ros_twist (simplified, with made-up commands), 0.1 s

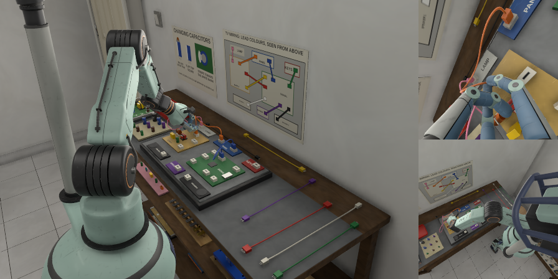R 479 466 82, 67 0 -74, -74 0 -67, 13, tips 0 28 101, 6 1 144, -8 3 146. Base. Camera -134 -715 758, 43 76 -49, 84 -53 -8

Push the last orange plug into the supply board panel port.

twist: {linear: {x: 0.000, y: 0.000, z: 0.000}, angular: {x: 0.00, y: 0.00, z: 0.00}}
gripper: {position: 0.020}
thumb: {thumb_x: 0.000, thumb_y: 0.001, thumb_z: -0.013}
index: {index_x: 0.014, index_y: 0.006, index_z: -0.010}
middle: {middle_x: -0.018, middle_y: 0.006, middle_z: 0.000}
cmd_vel: {linear: {x: 0.000, y: 0.000}, angular: {z: 0.00}}
